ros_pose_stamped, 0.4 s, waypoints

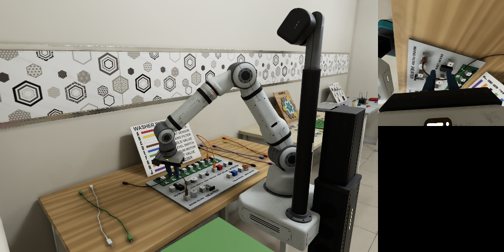R 384 361 951, 16 -29 -94, 91 41 3, 26. Base. Camera -384 958 1415, 72 -65 -25, -68 -73 -3
pose: {position: {x: 0.3841, y: 0.3615, z: 0.9509}, orientation: {x: 0.538, y: 0.826, z: -0.079, w: 0.148}}
gripper: {position: 0.0258}
base: {forward: 0.0000, left: 0.0000, turn_left: 0.000}

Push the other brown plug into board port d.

pose: {position: {x: 0.4549, y: 0.3743, z: 0.9516}, orientation: {x: 0.687, y: 0.726, z: -0.001, w: 0.033}}
base: {forward: 0.0002, left: 0.0000, turn_left: -0.001}
